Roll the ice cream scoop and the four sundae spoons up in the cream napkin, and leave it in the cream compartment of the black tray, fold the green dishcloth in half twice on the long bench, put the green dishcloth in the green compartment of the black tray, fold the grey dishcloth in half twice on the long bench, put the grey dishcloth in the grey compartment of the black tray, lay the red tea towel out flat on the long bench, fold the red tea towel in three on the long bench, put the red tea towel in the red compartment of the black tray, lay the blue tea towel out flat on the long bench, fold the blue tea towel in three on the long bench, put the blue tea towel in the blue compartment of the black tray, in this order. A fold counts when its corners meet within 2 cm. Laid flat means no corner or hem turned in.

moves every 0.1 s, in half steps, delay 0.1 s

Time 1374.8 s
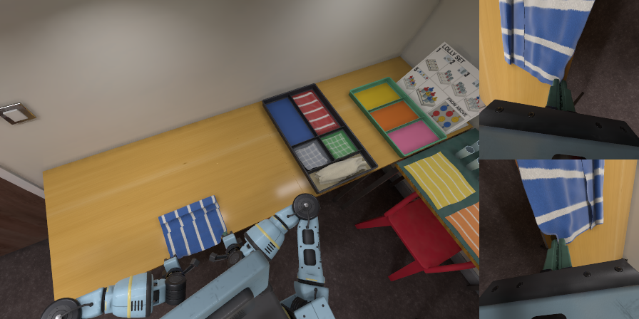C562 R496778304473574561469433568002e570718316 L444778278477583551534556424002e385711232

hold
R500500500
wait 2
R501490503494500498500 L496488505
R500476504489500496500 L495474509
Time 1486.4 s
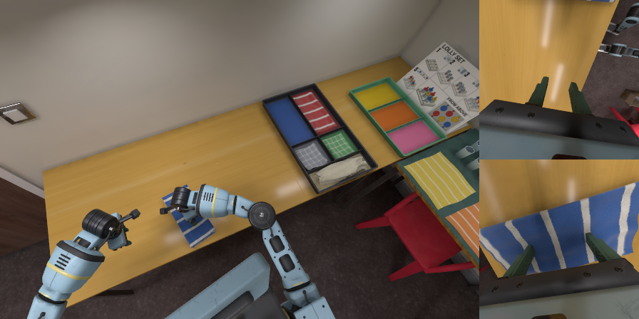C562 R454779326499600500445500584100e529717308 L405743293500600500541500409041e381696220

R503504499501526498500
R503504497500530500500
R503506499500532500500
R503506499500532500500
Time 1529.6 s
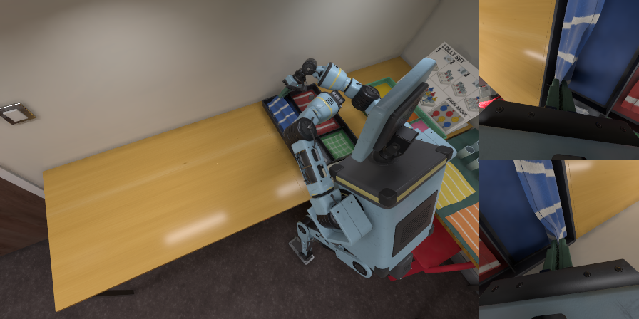C562 R566759485447583481424444466003e660722454 L588759433447583482576556533003e567698386

R469500486 L471500487500498500500 B497486498
R471500487 L473498487 B497487498
R475500488502498501500 L476498489 B498488498
R478500491 L480500490 B499490498
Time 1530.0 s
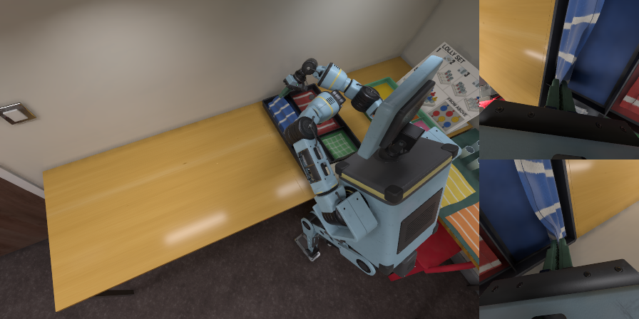C562 R567759485447583481424444467003e658721451 L589759433447583482576556534003e568698386

R483500493 L485502494 B499493499
L491500496500498500500
hold
hold
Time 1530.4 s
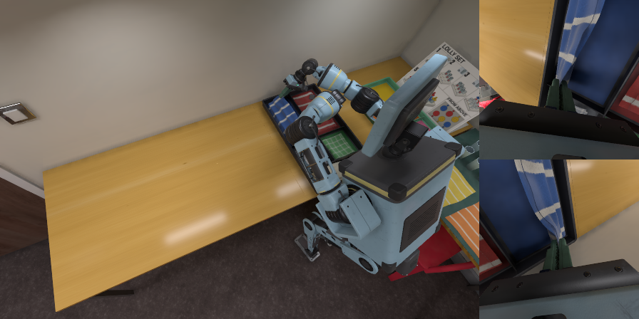C562 R567759485447583482424444466003e657720448 L589759433447583482575556534003e568697386

R499500502
hold
hold
hold
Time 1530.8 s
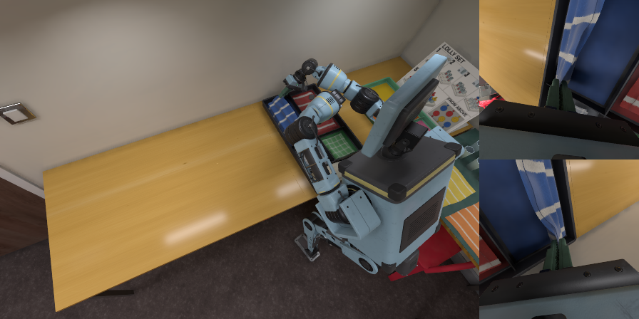C562 R566759485447583482424444466003e656720448 L589759433447583482575556534003e568697386

R504504501 L504504501
R507508503499500502500 L507508503e513492505
R510512506499500504500 L511510504499500502500e519490505
R513512505498498506500 L515512506e522492509
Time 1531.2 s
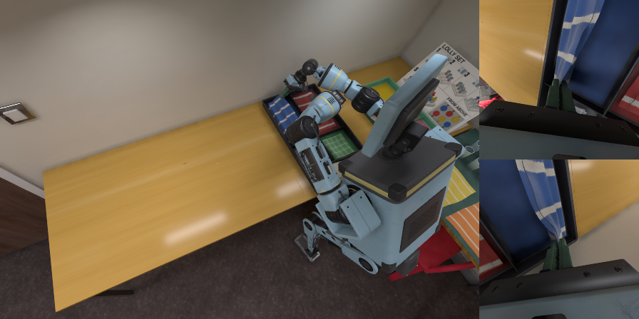C562 R567760486446582482425443466003e658720450 L590760434447583482575556534003e569697387

R515516506496500505500 L516516504499500502500e522496509
R514512508498500506500 L516514504499500502500e522494509
R515520506499500504500 L516516504e522498509
R514516508498498506500 L515512506e523498507
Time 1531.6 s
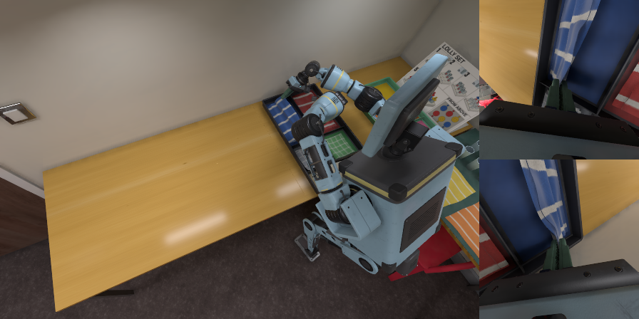C562 R570763487443580480427440467003e664724454 L593763435446582481575557534003e574696389

R513520505 L514516503499500502500e521506508
R514516503499500504500 L513516505e515510510
R510514502498500506500 L512516507499500502500e515510510
R511518504 L512520507
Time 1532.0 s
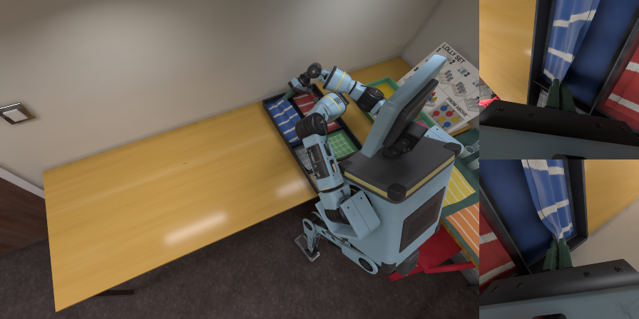C562 R573767488441578479429438467003e670728458 L596766436445581481574558534003e578696391

R511520504499500504500 L512520507
R512516507499500504500 L510518506e507526509
R512516507499500504500e513512505 L511520504e503532510
R509514504e510506502 L510520502e503528510
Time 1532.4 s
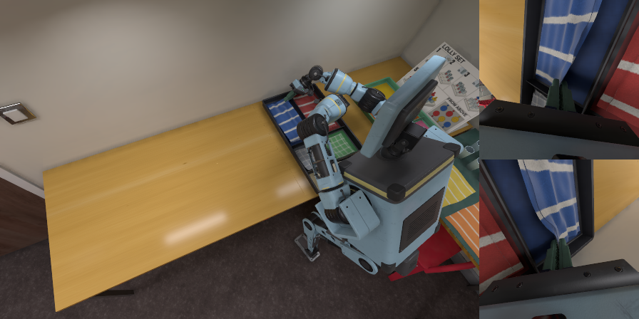C562 R576771489439576478431436468003e674732460 L599771437445581480574559533003e581700393

R507508505499500504500 L507514503e506516507
R508520501e506514502 L506516500
Re503500499
hold
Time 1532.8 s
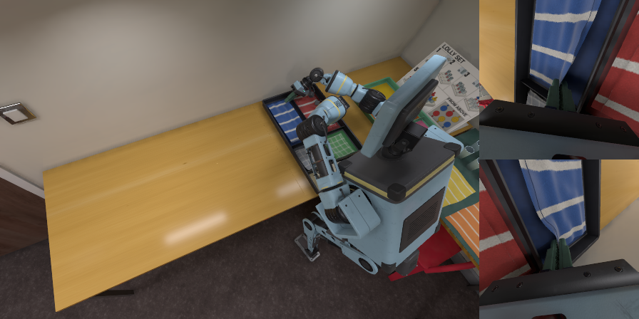C562 R577773490438575477432434469003e676734460 L600774438444581481574559533003e581704394

hold
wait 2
R500500500
L500500500
R500504500 L501502503e499514502
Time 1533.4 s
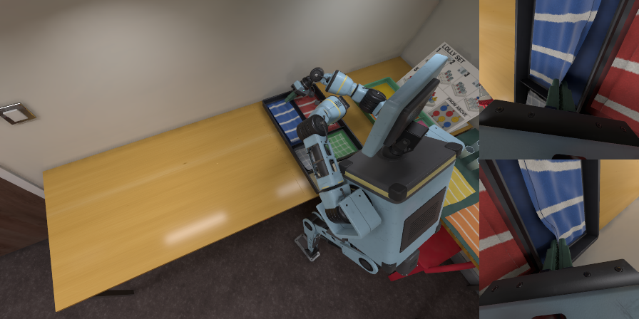C562 R577773490438575477432434469003e676734460 L600774438445581481574559533003e582704394

R502508501e504504501 L503504503499498502500e499522504
R504508501 L503506503e500522504
R501500503502500501500e501496498 L505504504e501514503
hold
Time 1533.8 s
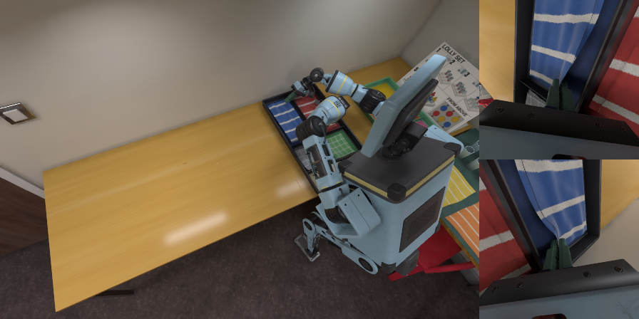C562 R578774490438575477432434468003e676734460 L601774438444581480573559534003e582707395

R499496502
hold
hold
R498498499500500500515 L496498499500500500514
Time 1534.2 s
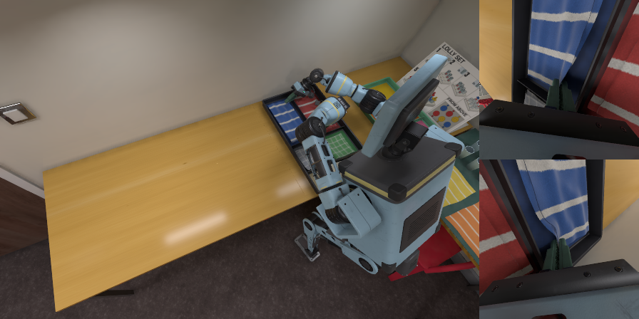C562 R578775490438575478431434468003e676735460 L601775438444580480573559534003e581709395

R494496498500500500510 L494496498500500500510
R493496497 L493496497
R493496497500500500505 L494496498500500500503e498484495
R494496498 L494496498
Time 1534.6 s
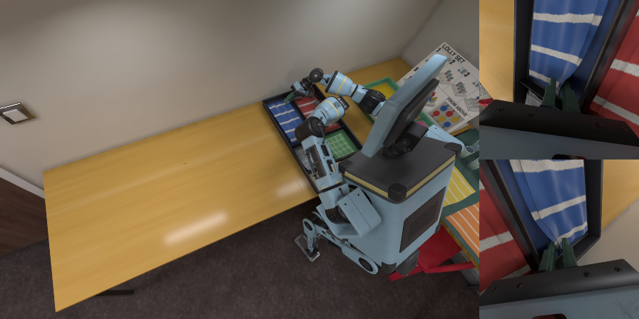C562 R577775490438575478432434468013e675734460 L600775438444580480573559534013e580708395

R496494499500500500505 L497494497
R504490501 L503490499
R509486504 L509486504
R509490504 L509488504e499508502
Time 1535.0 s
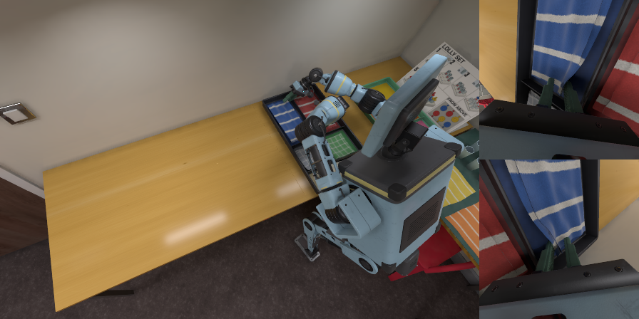C562 R576773490438575478431434468020e675733460 L600773437444581480573559534020e581706394

Re504498501 Le490524503
R500500500500500500504 L498502499500500500504e487530501
R506500500 L503496499
R510476506 L511480504
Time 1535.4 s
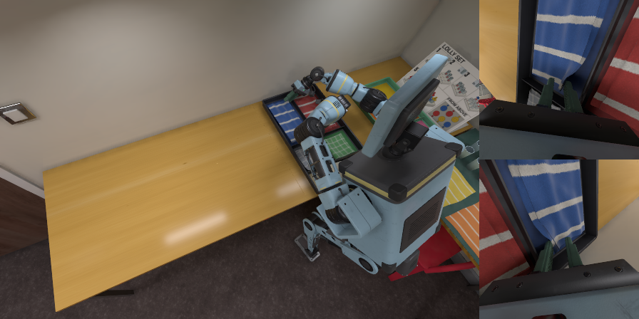C562 R578773490439576478431435469024e676734460 L601772438444581480573559533022e580710395

R516480504 L516480502e516484502
R514482503 L514478503e514482501
R509482504501500496500 L507478505501500496500
R503480503505500491503 L501480503504500489504e487476490
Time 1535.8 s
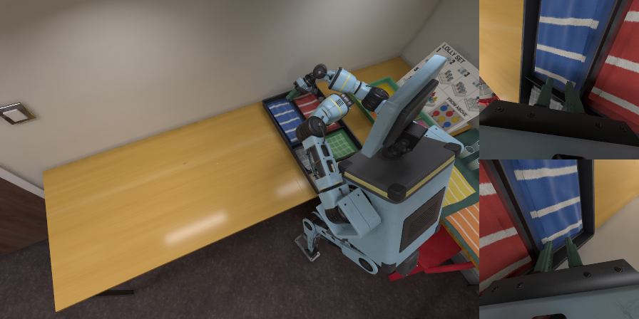C562 R580768491438575478431434468024e679732462 L603768438444580480573559534024e582707395

R499478502509500482500 L496478499508500484500
R499466502513500477504 L494470500511500478503e464454475
R498464499516500474500 L493468495511500476500e458454471
R497468497516502474504 L491468490511500476503
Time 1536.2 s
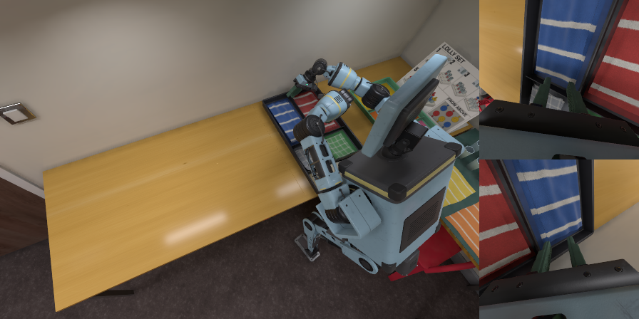C562 R581763492447583483425445464031e675724460 L603763439454587485579549536031e577700391

R491476490518502477500 L488474487509500476500
R488478487519504478503 L484474487509500476504
R484480485519504478500 L482478485509500476500
R482480485519502478500 L481480482511500476500
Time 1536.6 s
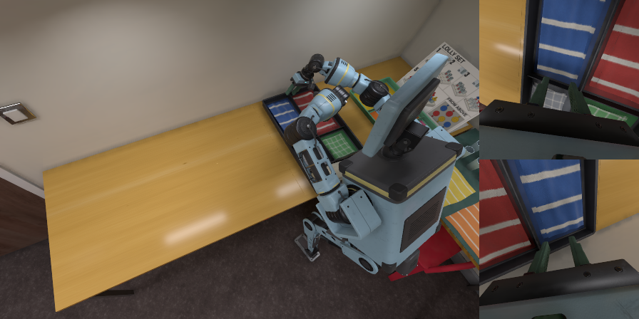C562 R579757490463593496416464460038e667715456 L600756436470595492587531539038e565696384

R484484487516502481500 L482484485509500482500
R487488489511502487500 L487488490505500487500
R495494496507502492500 L494494498503500493500
R498496499503500497505 L500498500501500496504
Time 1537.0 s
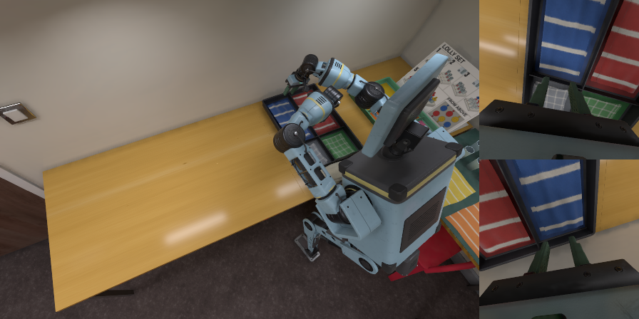C562 R576753487476597507411481458038e657710448 L597753433483599499590516541038e554696377

R500498500
hold
R500500500500500500497
hold
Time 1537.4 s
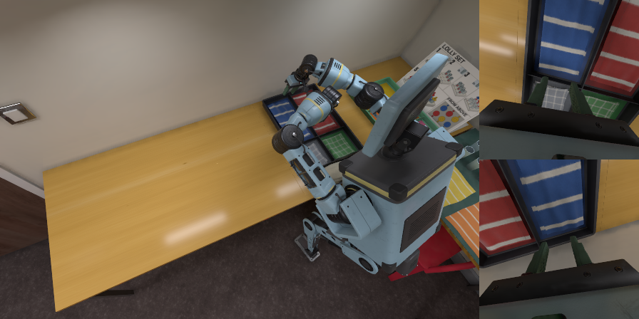C562 R576753487477597509411483458043e656710447 L597752433485599499590514541042e553696376

hold
B500501500
L500500500500500500503 B501504500
B502509500
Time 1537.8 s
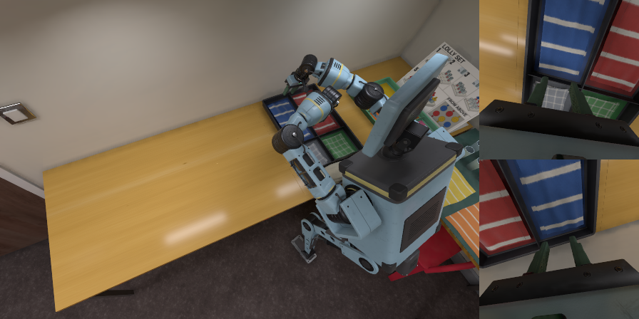C562 R575753487477597509411483458040e656710447 L597752433485599499590514541043e553696376

L497502501500500500494 B502515500
B503521500
B504526501
B504529501
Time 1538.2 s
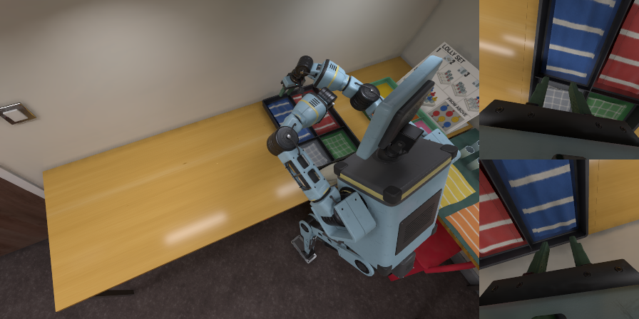C562 R569753484477597509411483458040e650710444 L590752430485599499590514541040e548696374

L498500499 B504532500
B505534500
B506535500
B506535501
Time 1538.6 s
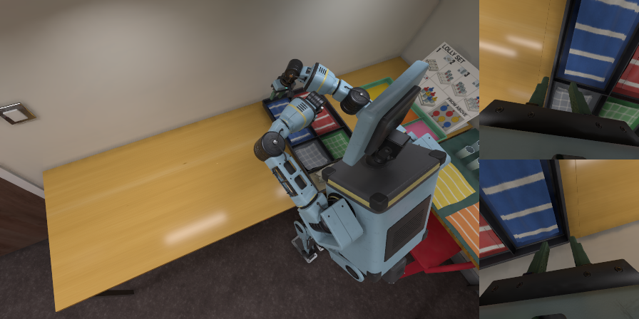C562 R555753477477597509411483458040e638710438 L577752424485599499590514541040e535696368

B505535501
B505534500
B505532500
B504529500
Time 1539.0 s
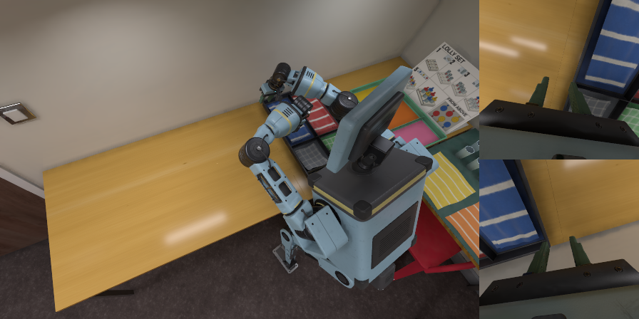C562 R541753471477597509411483458040e623710432 L562752417485599499590514541040e521696361

B503525501
B503520500
B503514500
B502509500
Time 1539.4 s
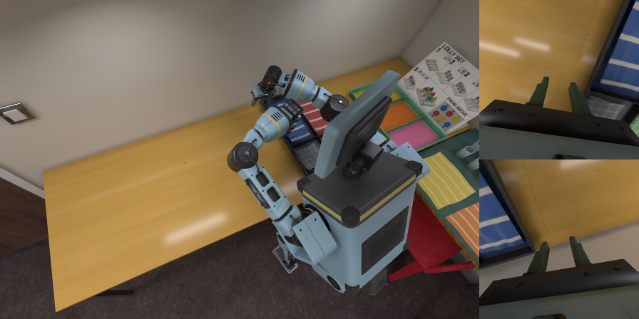C562 R532753466477597509411483458040e613710427 L553752413485599499590514541040e511696356

hold
R502500501
hold
hold
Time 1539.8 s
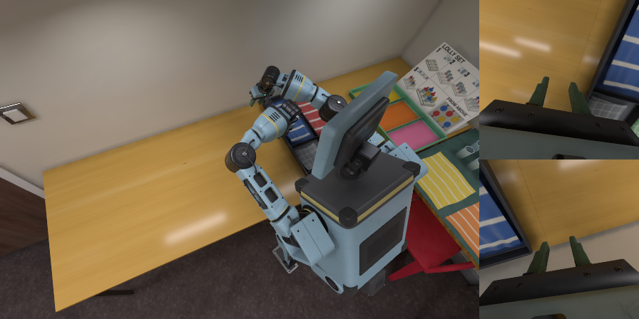C562 R530753466477597509411483458040e611710426 L552752413485599499590514541040e508696355

hold
hold
hold
hold
R503500499498508499503 L498498495500504500500
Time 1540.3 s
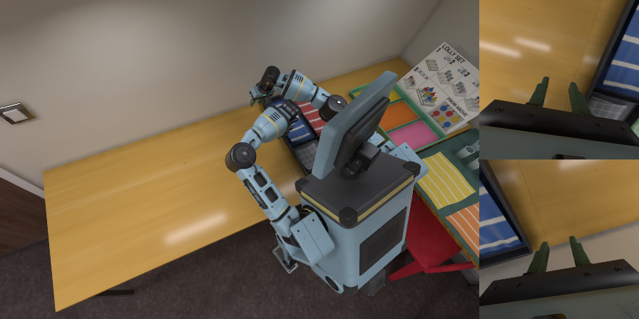C562 R530753466477597509411483458040e611710426 L552752413485599499590514541040e509696355

R507500498496516499500 L494496489500508500505
R511500498496524499495 L489494483499512497500
R515498499494530498493 L489494479499516497500
R515498499492534499500 L487494478499516497500
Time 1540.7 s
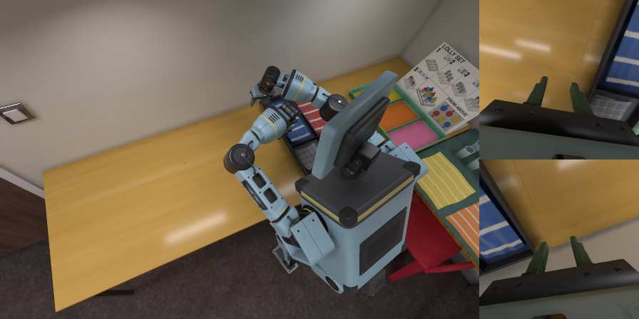C562 R532753466479597509407483468041e612710427 L550752410486599500592514536045e506696353

R514500497492534499500 L485492477498516499500
R514502497493534497500 L486490475498518499500
R515502499493534497500 L488490476499518497500
R514500497493534497500 L489492474499516497500
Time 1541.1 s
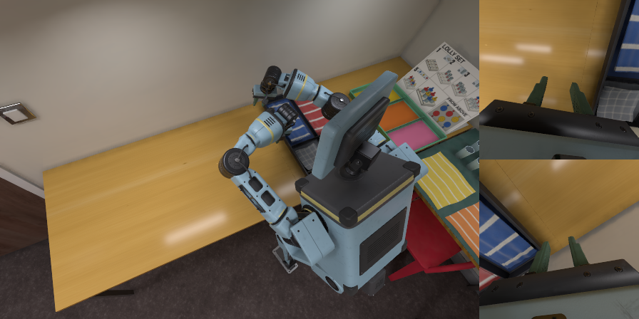C562 R535753465482598509402483494036e614709429 L548750405487599501596513524045e502696348

R514498497494534500497 L490492475497516497505
R514500497494534500500 L489492474497518497500
R516502498493532497496 L489492474498518499500
R514502497493532497500 L488492476498516499500
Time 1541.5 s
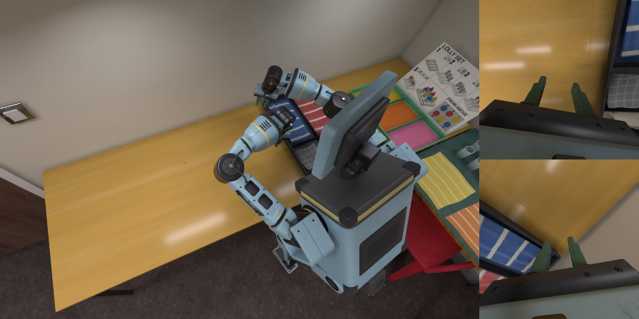C562 R538753465485599508403484520033e616709430 L545748400489599501599511511050e498696343

R514500497493534497500 L488492476499516497500
R515500499492534499500 L488492476499518497500
R516500502492534499500 L486492475499518497500
R514502501494534498500 L486492475498516499500
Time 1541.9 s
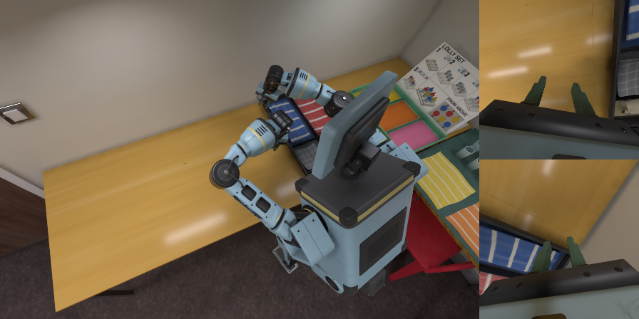C562 R541753464489599505411488545032e618709431 L543746394490600502600510498050e494697338

R511502498494534498496 L488494476498516499505
R513502499496534499500 L486492475499518497500
R514502501497534497500 L484492475499518497500
R514502503497534497500 L482494474501516498500
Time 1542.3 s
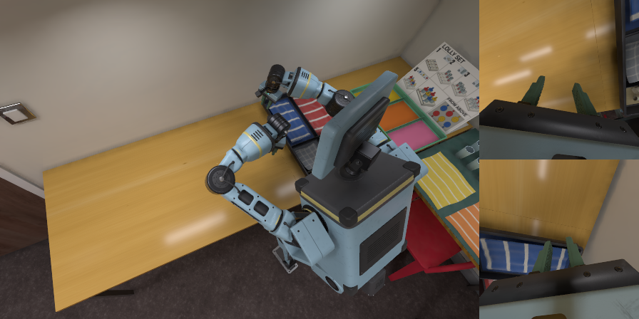C562 R544753464491600504426491566028e620709433 L540745389492600502598508485055e490697333

R514504503496534499496 L484496475500516500500e486500469
R518504505496534499500 L485496477500518500500e487498472
R518504505497534497500 L487494478499518497500
R514504503499534497500 L485496477499516497500
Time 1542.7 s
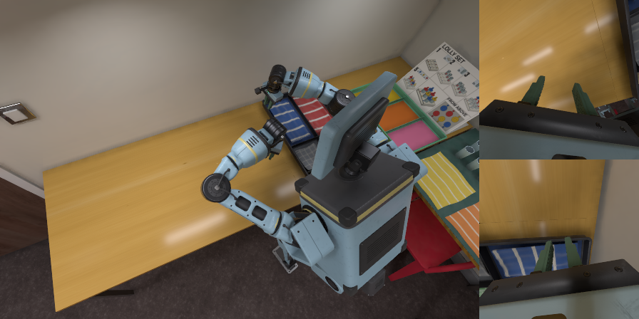C562 R548754465494600503445494584024e622709434 L536744383493600503596508472055e487698326

R511508500499532497500 L488498476499516497500
R506502500498520499500 L492496486500510500500
R502500501498508499503
L500500500
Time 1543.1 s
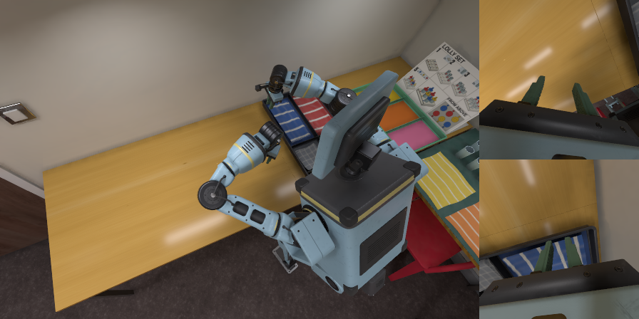C562 R550755466496600503465496593024e623709435 L534743379495600504592506462055e485699321

R500500500500498500495
hold
hold
hold
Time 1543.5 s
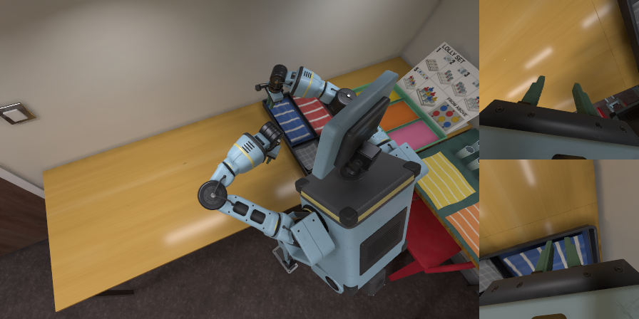C562 R550755466496600503465496594022e623709435 L534743379495600504592506462055e485699321

R506502502500516500500 L494498489501508498505
R511504504498530499496 L487494478501516498503
R516504504497534497500 L482494474501518498500
R516504502497534497500 L484494475499518497500
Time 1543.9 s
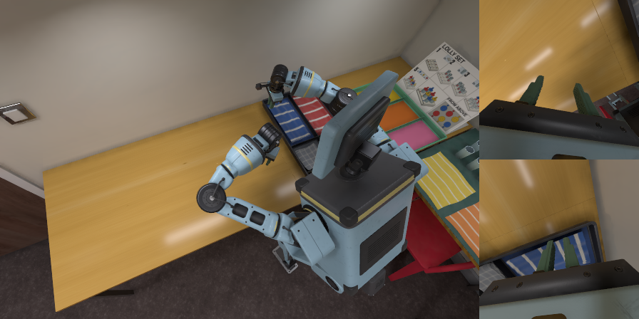C562 R551755466497600503475497597018e624709436 L532742377495600504590506456058e484700318

R514506503496536499500 L486494475498516499500
R513508505496536499497 L488494476500516500500
R511506504499534497507 L489496479501516498505
R510506502499534497500 L488496482498516499500
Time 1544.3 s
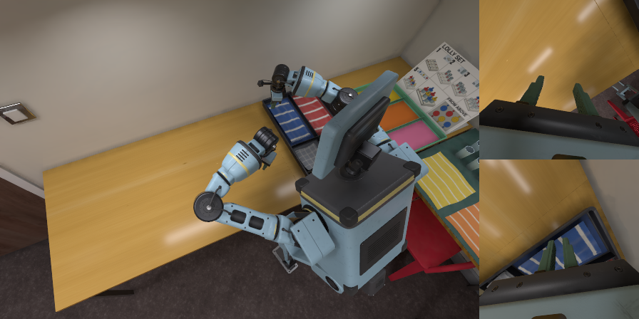C562 R554756467499600500502500600015e626709437 L529741371497600505584505445058e482701311

R508506501499534497500 L491496486500514500500
R508506501499534497500 L494498489500512500497
R508504501498534499500 L493500491500512500500
R507504503498536499497 L491498490499512502500
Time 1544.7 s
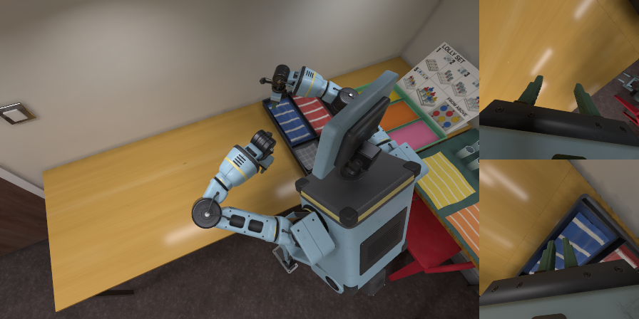C562 R556758467501600500527500596015e626710437 L527740368498600505577505437060e480703307

R507506505499536497507 L491498490499512502500
R506508502499534497500 L491496490500512500500
R506508502499534497500 L491496490498512499500
R506508502498534499500 L491494490500512500500
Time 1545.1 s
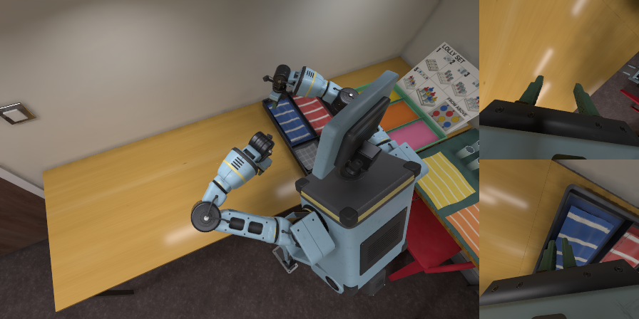C562 R558759468502600498552501586012e627711438 L525740366498600505571505430060e480704304

R506508502496534499500 L493494491500510500500
R506508502497534497503 L493496491499510502500
R504508500499534497500 L493498491499512502500
R506508500499534497494 L491498490500512500500
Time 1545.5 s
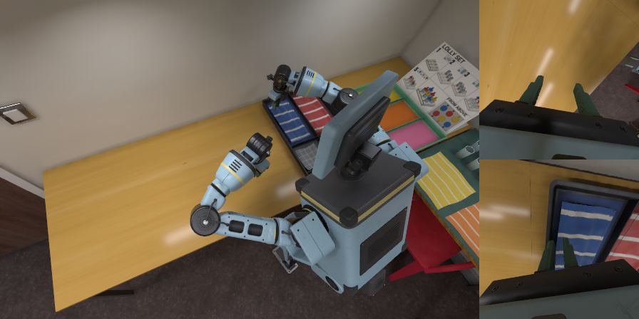C562 R559761468503600496572501569015e627712438 L524738364498600505565505424060e480704302

R506508502498534499500 L491498490500512500500e499498485
R503510503498534499500 L493498491499512502500e501496486
R504524506497526497500 L496500494499508502500
R506538507495516496500e493516497 L498500495
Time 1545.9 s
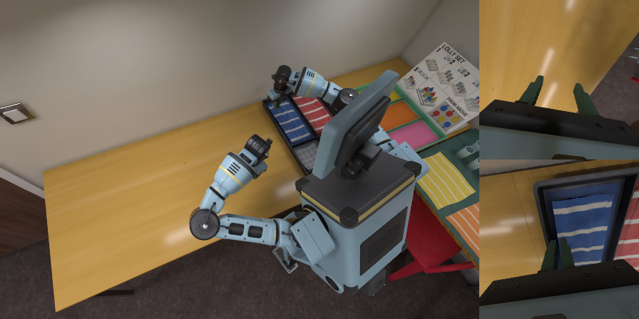C562 R560762469502600494588501548008e628713438 L522738362497600505557506418060e479704299

R502534507496508499500
R502534505
R501524503499502497500
R499506502
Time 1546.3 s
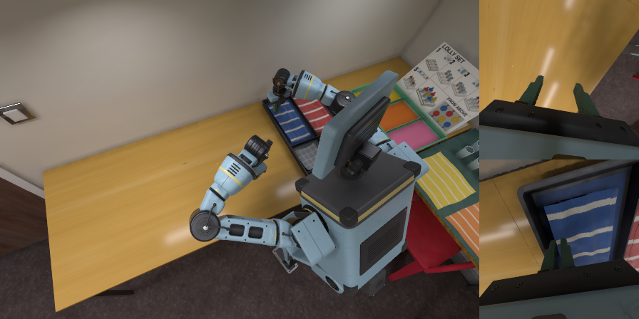C562 R561770470504599491591500541008e626717438 L521738361497600505556505417060e480703298

R500500500500500500500
hold
R502500501500500500505
R504500506504500501500
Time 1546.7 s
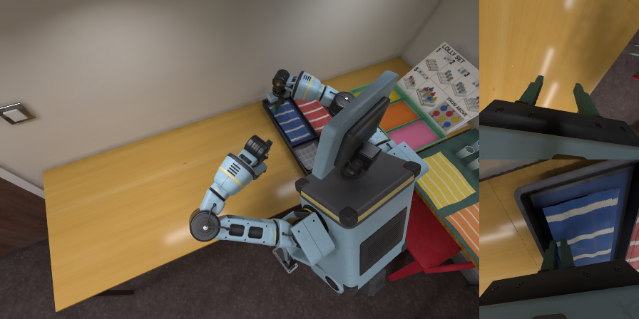C562 R561771470504599491591500541008e626717438 L521738361497600505556505418060e480703298

R506500511506500502500
R512500520509500505500
R516502525512498507506
R519502529513500505500
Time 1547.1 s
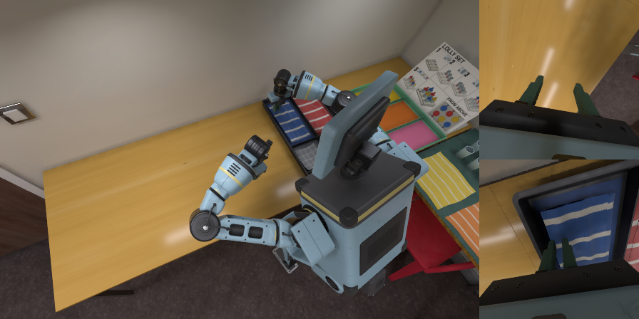C562 R562771473502600495591500541013e629717439 L521738361497600505556505418060e480703298

R519500529513500505505
R517500528513500505500
R517502528512500507504
R517504528514500508500
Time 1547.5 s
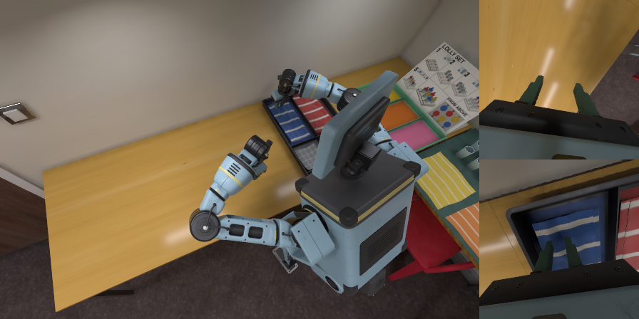C562 R566771479498600505591500541024e637716443 L521738361497600505556505418060e480703298

R518506526513500505500
R512514518509500504500
R506522511506500502500
R502522505
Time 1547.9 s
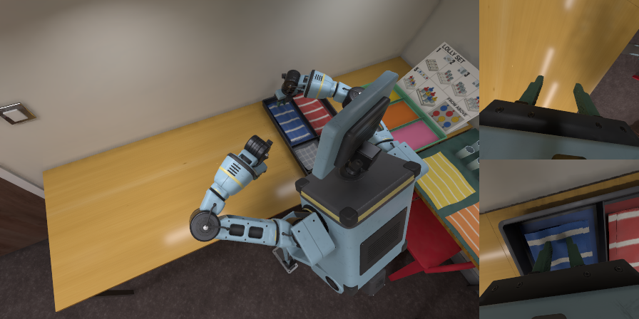C562 R570773484494599514591500541028e643716445 L522738361497600505556505418060e480703298

R500518500500500500504
hold
R500504500500500500497
hold
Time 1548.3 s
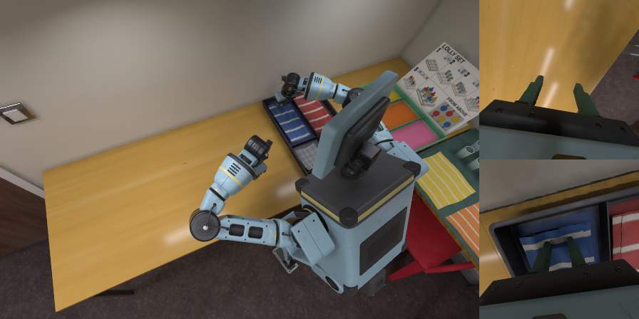C562 R570777484494599514591500541032e644718445 L521738361497600505556505418060e480703298

hold
hold
hold
R498500499500500500495
R496500499500500500492
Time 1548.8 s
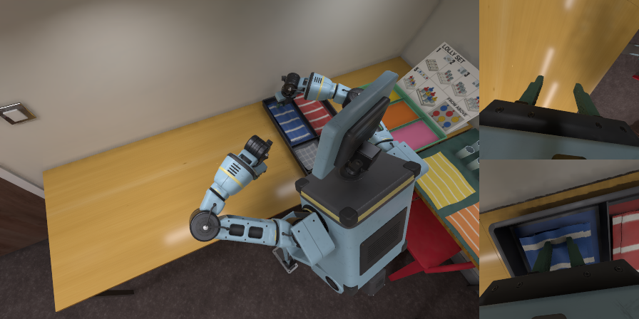C562 R570777485494599514591500541024e644718445 L521738361497600505556505418060e480703298

R494500498
R496500499500500500494
R496498499
R496498499500500500495
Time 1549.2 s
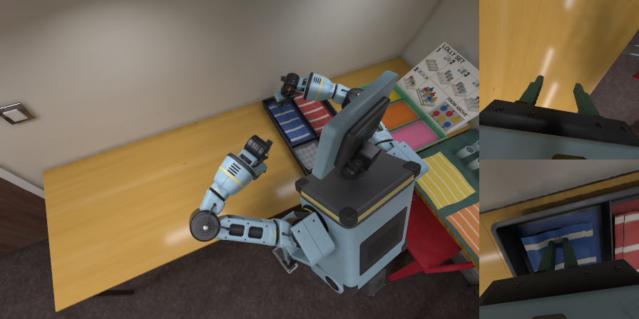C562 R569777484494599514591500541015e643718445 L521738361497600505556505418060e480703298

R494498498
hold
R495500496500500500497
R495502496500500500496
